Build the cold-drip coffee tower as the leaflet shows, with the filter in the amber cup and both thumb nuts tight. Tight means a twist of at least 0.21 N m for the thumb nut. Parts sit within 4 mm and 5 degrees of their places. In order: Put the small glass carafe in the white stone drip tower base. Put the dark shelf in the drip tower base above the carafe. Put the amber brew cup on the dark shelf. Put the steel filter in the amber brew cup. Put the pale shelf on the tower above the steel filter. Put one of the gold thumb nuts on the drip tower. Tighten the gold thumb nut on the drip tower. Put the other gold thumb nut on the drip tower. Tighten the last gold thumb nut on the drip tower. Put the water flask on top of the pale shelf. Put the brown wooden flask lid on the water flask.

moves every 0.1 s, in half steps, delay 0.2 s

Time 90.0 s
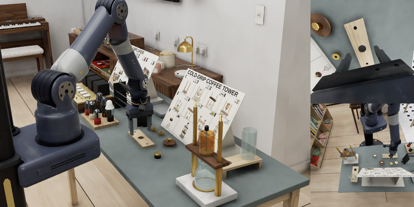C521 R483683630500600500410500457071e462547602

R502528494
R502518496
R502512496
hold
hold
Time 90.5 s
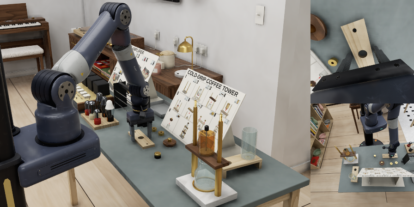C521 R483690629500600500410500457068e465553605

hold
R498498498500502500460
R498500498500502500460
R500500498500500500460
R500498498500500500460
R500500498500500500490
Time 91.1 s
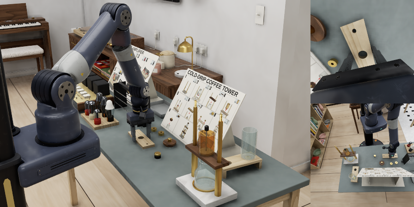C521 R483691629500600500409500458056e465553605

R500500498500500500490
R500500498500500500490
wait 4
R500492500
R500484500
R498470500
R498456498
R502442496
